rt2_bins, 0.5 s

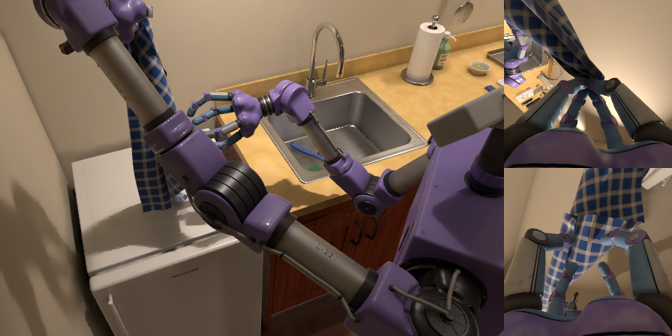R 700 -115 1206, 75 62 -22, -57 78 26, 70, tips 0 -45 179, 45 0 178, 0 45 179, -45 0 179. L 778 -37 1549, 31 -83 -46, 94 35 2, 0, tips 0 9 179, 9 -1 181, -2 -9 180, -14 -3 180. Camera 152 626 1935, 33 -64 -70, -89 -46 0

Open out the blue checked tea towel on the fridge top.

0 128 128 128 128 128 128 163 128 128 128 128 128 128 128 128 128 128 128 128 128 128 128 128 128 128 255 128 128 128 128 128 128 128 128 128 128 128 128
